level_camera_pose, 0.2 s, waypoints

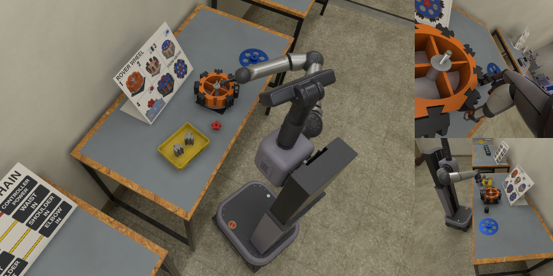R 151 1186 985, -1 100 0, 7 0 100, 50, tips 12 -3 104, 12 82 105, 5 37 62, -8 34 55. Base. Camera 2104, 1 87 50, 100 -1 0
R538797496499600500507500600050t500500500i500500500m500500500r500500500 B500500500

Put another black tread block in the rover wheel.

R540796501499600500489500599051m500500499
